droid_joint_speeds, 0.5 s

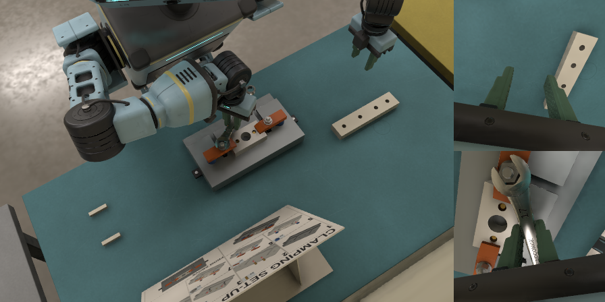R joints 147 14 -98 114 111 -82 153, 375 -9 84, 2 -5 -100, -84 -55 1, 18. L joints 149 73 -95 117 -74 104 -43, 420 370 132, 0 0 -100, 100 2 0, 42. Torso joints 330. Base. Camera 850 -239 1002, -40 17 -90, 51 86 -6

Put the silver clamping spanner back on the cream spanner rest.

[0.03, -0.07, 0.06, 0.03, 0.04, -0.01, 0.05, 0.92, 0.00, 0.00, 0.00, 0.00, 0.00, 0.00, 0.00, 0.61, 0.000, 0.000, 0.000, 0.000]
